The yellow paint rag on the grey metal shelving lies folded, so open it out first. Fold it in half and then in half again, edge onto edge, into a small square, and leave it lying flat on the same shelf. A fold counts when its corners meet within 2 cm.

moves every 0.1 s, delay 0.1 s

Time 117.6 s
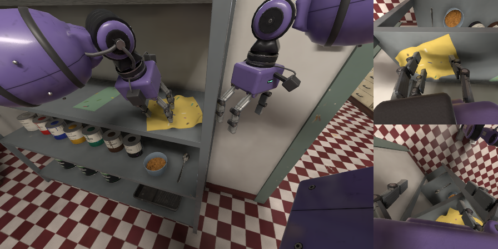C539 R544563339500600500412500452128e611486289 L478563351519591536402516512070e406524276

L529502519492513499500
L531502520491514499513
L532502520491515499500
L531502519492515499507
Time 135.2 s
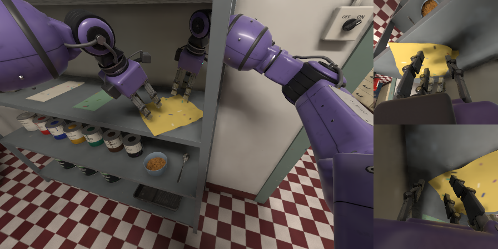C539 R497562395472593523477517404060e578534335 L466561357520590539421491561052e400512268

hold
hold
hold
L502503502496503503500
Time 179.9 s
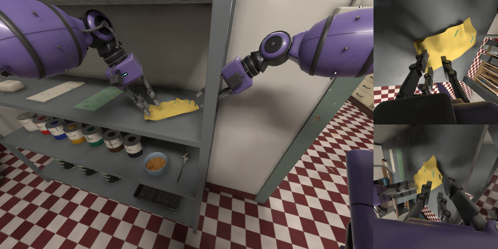C539 R517559370430568523562573471022e618505295 L468563364539591511588459524030e413513279

hold
hold
R498501500497506498503 L501505501499500503500
R496502501495511495504 L501509502499500506500
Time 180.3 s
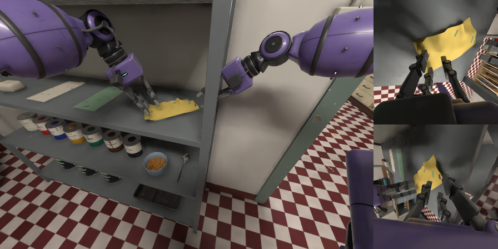C539 R517560370432570524562572467022e618505296 L468564365538592510589461524030e414513280

R495502502494513494500 L501510502499500506500
R495502502493514494506 L500508501499500505500e508496504
R494502501493515493500e494507514 L501506500499500504500e506496502
R494502501494515493503 L501504500e503499502
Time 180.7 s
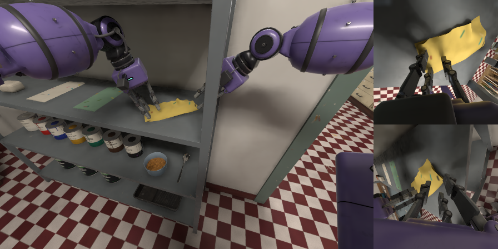C539 R515561370445578529559561448028e615507301 L468568365531595509592468524030e418512282

R494503502494514493500 Le501501501
R493503503493514493503 L499502500
R492504505492513492500 L493502500
R491504507491512491503 L487502501
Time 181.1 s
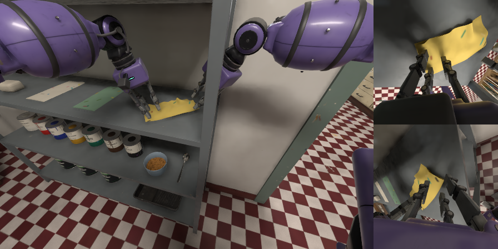C539 R512562372461587531553549430034e609510310 L468568365530595508592469524029e417512282

R489505507491511490500 L482502501
R489505507491511490503 L481502501
R489505507491511491500 L482502501
R490505507491510491500 L485502501
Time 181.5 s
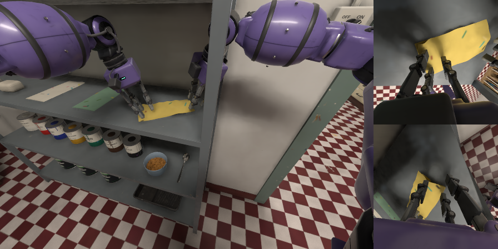C539 R508564375478595523545531416040e596516323 L460568365530595509592469524029e415513280

R491504509489507490500 L490501500
R492504511488504490500
R493504512487502490500
R494503512486501491503
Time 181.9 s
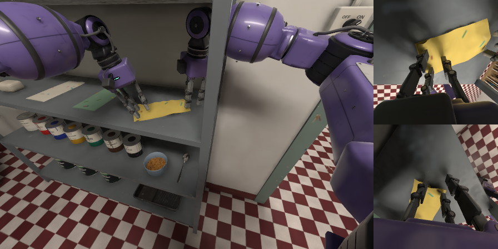C539 R505565379494600506541508409040e579520333 L458568365530595509592469524029e414513280

R494502511487501492500
R495503509490501493500
R497502506494500496500
hold
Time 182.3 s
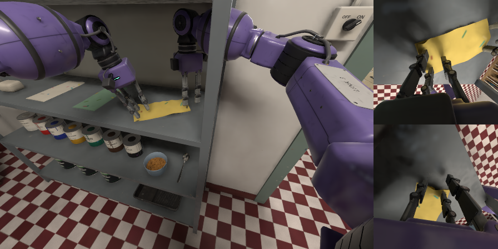C539 R502566383504599490540489409043e565521338 L458568365530595508592469525029e414513280

hold
hold
hold
hold
R502502497499505499500e504496498
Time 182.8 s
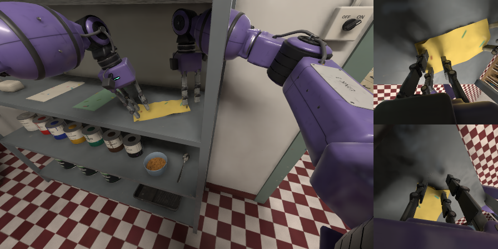C539 R502566383504599490540489409043e565521338 L458568365530595508592469524029e414513280

R504503493498509499497
R504502493498506499500
R502503495498502499500
R497502497
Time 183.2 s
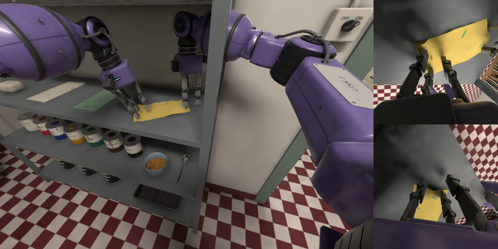C539 R504568381504599487532487406042e567521338 L458568366530595509592469524030e414513280

R494501498499500500500
R493500498
R493500498
R494501498501500500500
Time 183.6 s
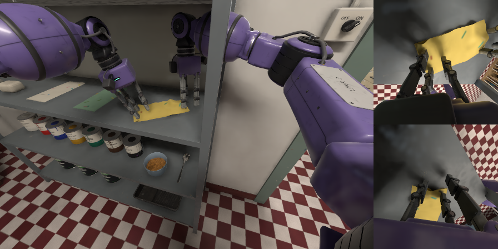C539 R501568380504599486532485406040e565522338 L458568366530595508592469524030e414513280

R495502498502500501500
R497503498505500502500 L500502500
R500504499507500502500
R501504499506500502500
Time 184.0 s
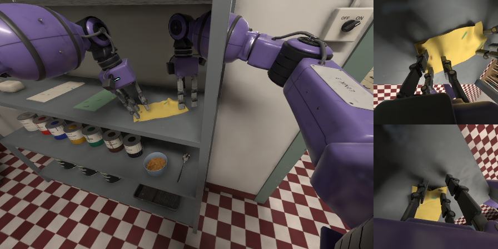C539 R500569379503600492532491406040e568522337 L458568366530595508592469524029e414513280

R500504499504500502500
R500502499502500501500
R500501500
R500501500500500500500
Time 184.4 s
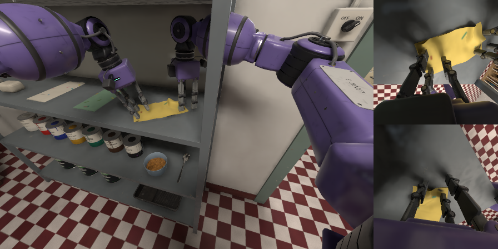C539 R500570378501600497532497405040e570522337 L458568366530595509592469524030e414513280

R500501500
hold
hold
R500498502494500498503
R500494504489500496515
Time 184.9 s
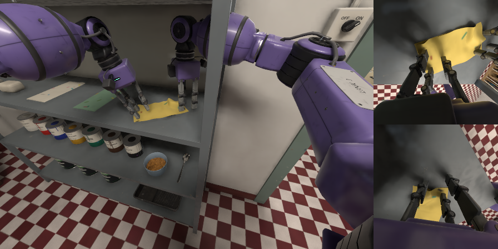C539 R500570378501600496532496405040e569522337 L458568366530595509592469524030e414513280

R498494506
R497497506500500500527
R496499506503500501500
R492501505503500501520
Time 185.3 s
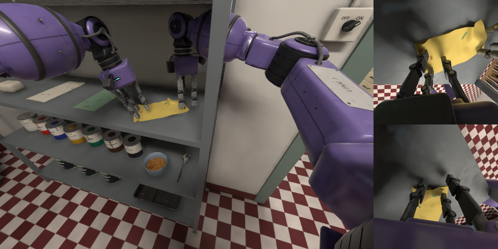C539 R499568381503599489532489406065e564522338 L458568366530595509592469524030e414513280

R488502501
R487501498
R489501498499500499500
R492502498498500499500
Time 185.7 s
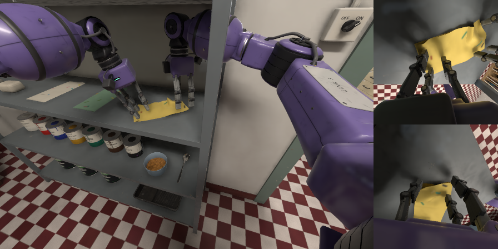C539 R494568381503599490532490406069e560522339 L458568366530595508592469524030e414513280

R495503499498500499500
R498503500497500499500
R500502501
R501501501
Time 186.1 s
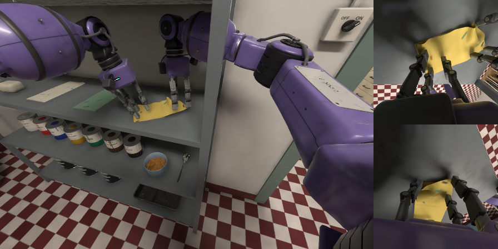C539 R493569380505599486532486406069e557523340 L458568366530595509592469524029e414513280

R502501502
R504501503
R506501503
R506501503500500500503
